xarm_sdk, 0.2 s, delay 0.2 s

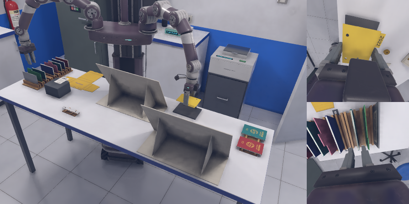R 216 -608 146, 3 9 -100, 93 -36 -1, 24. L 418 493 89, 0 -1 -100, 93 -38 0, 89. Base. Camera 1700 409 915, -82 -8 -56, -12 99 3
right.set_servo_cartesian([215.8, -608.2, 145.7, -179.6, -5.3, 69.2])
right.set_gripper_position(219)
left.set_servo_cartesian([417.6, 492.9, 88.5, -180.0, 0.3, 68.0])
left.set_gripper_position(802)
base.move(0.0, 0.0, 0.0)

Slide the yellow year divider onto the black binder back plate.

right.set_servo_cartesian([215.5, -608.1, 140.6, -180.0, -4.9, 69.3])
left.set_servo_cartesian([417.6, 492.8, 88.9, -180.0, 0.3, 68.0])
left.set_gripper_position(705)
base.move(0.0, 0.1, 0.0)
